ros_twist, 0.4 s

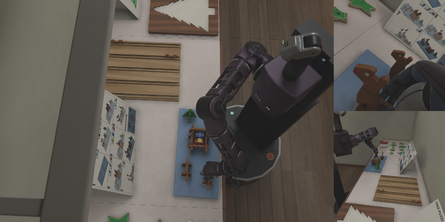R 459 91 81, 5 6 -100, 73 -68 0, 5, tips 13 31 104, 20 48 106, 6 48 105, -8 34 53, -18 33 48. Base. Camera 757 178 1485, -22 -29 -93, -80 60 0

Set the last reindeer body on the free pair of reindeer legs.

twist: {linear: {x: 0.000, y: -0.001, z: -0.025}, angular: {x: 0.00, y: 0.00, z: 0.00}}
gripper: {position: 0.000}
thumb: {thumb_x: 0.001, thumb_y: 0.005, thumb_z: 0.002}
index: {index_x: 0.000, index_y: -0.004, index_z: -0.002}
middle: {middle_x: -0.002, middle_y: -0.007, middle_z: -0.002}
ring: {ring_x: -0.002, ring_y: 0.002, ring_z: -0.005}
little: {little_x: -0.001, little_y: 0.002, little_z: -0.003}
cmd_vel: {linear: {x: 0.000, y: 0.000}, angular: {z: 0.000}}
